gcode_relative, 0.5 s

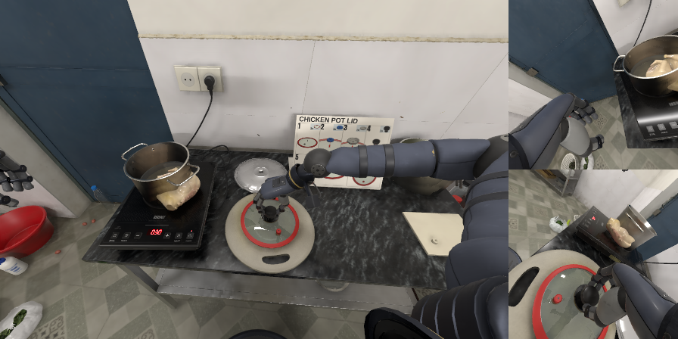R 447 -185 72, 0 0 -100, 42 91 0, 31, tips 15 25 124, 23 71 125, 5 71 124, -10 40 62, -21 40 56. L 522 358 273, 0 0 -100, -100 0 0, 30, tips 15 -24 124, 21 -69 126, 4 -69 125, -12 -69 121, -27 -71 109. Base. Head -18 43. Camera 129 -26 576, 69 -23 -68, -31 -95 0

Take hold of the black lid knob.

T1 G91 G1 X0.9 Y0.2 Z39.3 A0.0 B0.0 C0.0 S16.1
T1 M100 (thumb) -0.7 -1.5 0.4
T1 M100 (index) 0.3 0.3 0.1
T1 M100 (middle) 0.2 -0.3 0.5
T1 M100 (ring) 0.1 0.5 -2.9
T1 M100 (little) -0.8 0.9 -3.7
T2 G91 G1 X0.0 Y0.0 Z0.0 A0.0 B0.0 C0.0 S30.0
